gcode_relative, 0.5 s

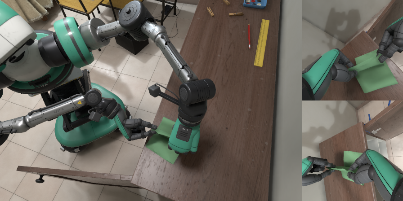R 578 332 874, 42 89 -18, 52 -40 -75, 0, tips 15 37 124, 17 50 125, 6 44 68, -10 41 61, -21 40 55. L 649 390 886, -15 17 -97, -67 71 23, 0, tips 14 -40 125, 16 -52 126, 6 -44 66, -10 -41 59, -21 -41 53. Camera 780 285 1454, -46 14 -88, 42 90 -8

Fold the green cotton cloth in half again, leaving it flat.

T1 G91 G1 X-4.8 Y2.5 Z-20.1 A-0.6 B1.1 C-0.8 S0.0
T2 G91 G1 X-4.5 Y2.5 Z-21.5 A1.0 B1.3 C-0.5 S0.0
